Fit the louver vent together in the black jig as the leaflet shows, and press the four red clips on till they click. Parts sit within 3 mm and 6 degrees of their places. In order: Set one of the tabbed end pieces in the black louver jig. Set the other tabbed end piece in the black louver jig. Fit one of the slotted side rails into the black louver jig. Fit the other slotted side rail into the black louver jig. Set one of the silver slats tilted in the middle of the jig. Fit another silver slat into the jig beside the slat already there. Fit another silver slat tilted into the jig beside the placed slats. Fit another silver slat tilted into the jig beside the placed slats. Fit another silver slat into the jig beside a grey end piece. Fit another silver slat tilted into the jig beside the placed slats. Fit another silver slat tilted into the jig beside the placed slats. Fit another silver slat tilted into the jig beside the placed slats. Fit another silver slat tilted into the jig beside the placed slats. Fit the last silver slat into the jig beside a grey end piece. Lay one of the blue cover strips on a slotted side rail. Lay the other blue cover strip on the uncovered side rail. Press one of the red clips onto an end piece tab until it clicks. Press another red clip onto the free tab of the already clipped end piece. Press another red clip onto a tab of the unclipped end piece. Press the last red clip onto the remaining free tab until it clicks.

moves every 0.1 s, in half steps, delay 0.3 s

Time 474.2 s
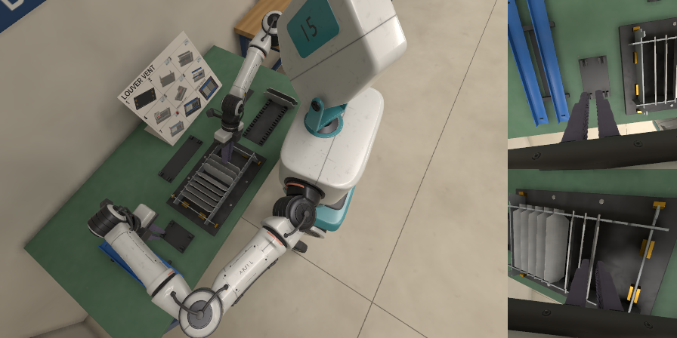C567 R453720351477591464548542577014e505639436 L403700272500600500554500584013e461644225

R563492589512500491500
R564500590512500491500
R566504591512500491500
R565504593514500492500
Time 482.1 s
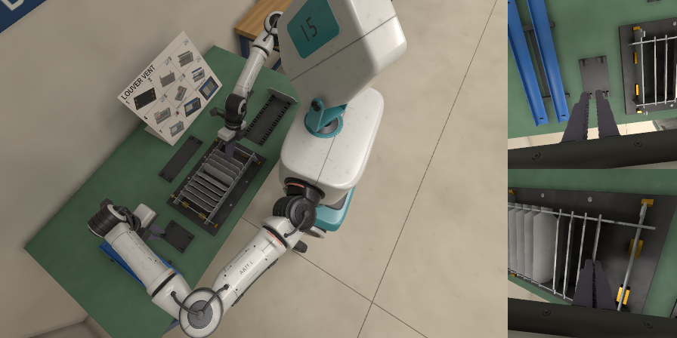C567 R454726354477590464548543576003e507641439 L403700272500600500554500584013e461644225

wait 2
R505482507
R511462517
R523446538503500499500
R537438557505500496500
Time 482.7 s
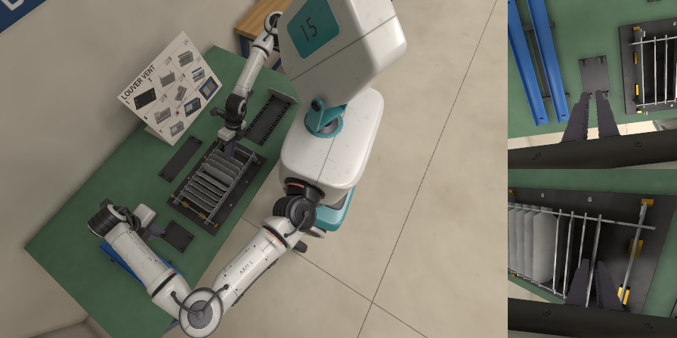C567 R455725354478590464548543576014e507641439 L403700272500600500554500584013e461644225

R552452572507500495500
R561472584511500492500e571476546
R564490590512500491500e573486545
R564500590512500491500e576496544
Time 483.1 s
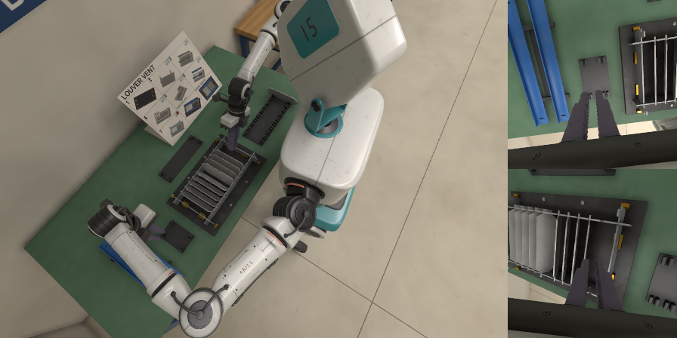C567 R461713364478591466549540577014e516636446 L403700272500600500554500584013e461644225

R566506591512500491500e577502538
R566506591513498489500
R565504593515498490500
R565504593514500492500
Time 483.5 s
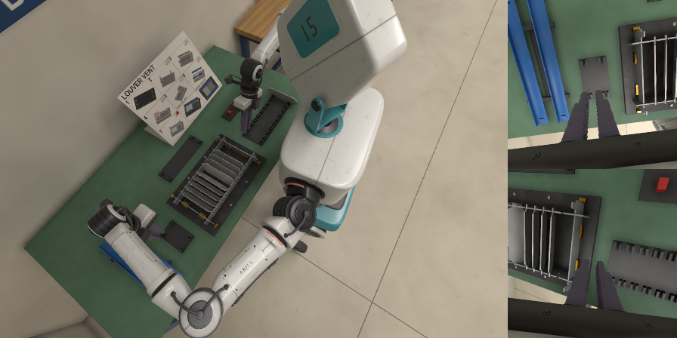C567 R475711383483595474551531580014e532633456 L403700272500600500554500584013e461644225

R565504593514500492500
R565504593515500490500e583518516
R566506591515500490500e581522510
R566504591514500492500e582528504
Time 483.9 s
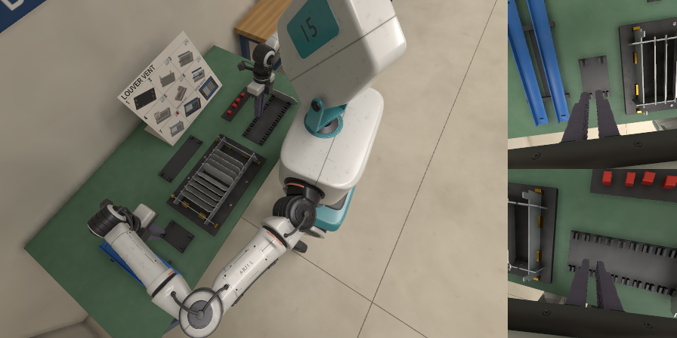C567 R489712404489598483552521583014e551636463 L403700272500600500554499584013e461644225

R565506593513500489500
R564510590513500489500
R555516578511500492500
R542524560510500494500
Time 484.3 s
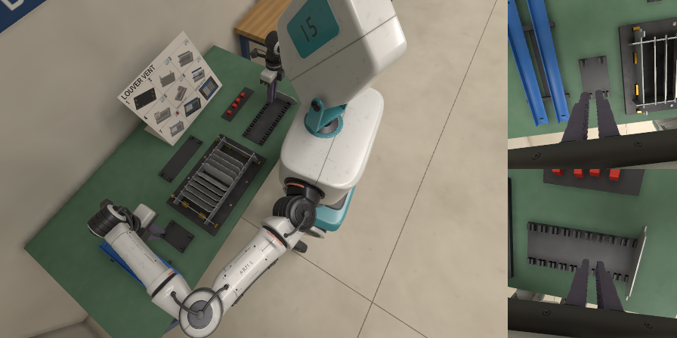C567 R504713424494600492553510584014e571642466 L403700272500600500554499584013e461644225

R525532537507500495500
R512534516
R503522504
hold
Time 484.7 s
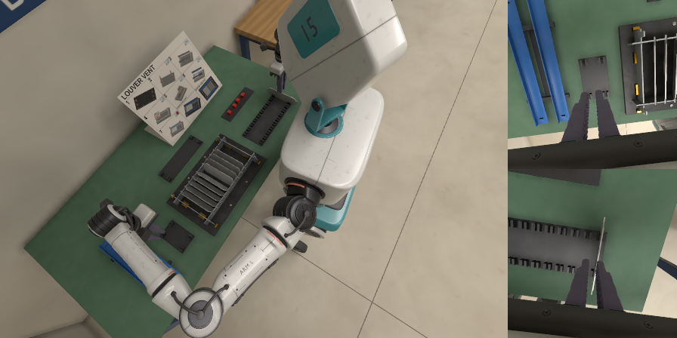C567 R515717439499600499553502585014e585650464 L403700272500600500554500584013e461644225

R500500500
hold
R499502502
R499514502
R500528500
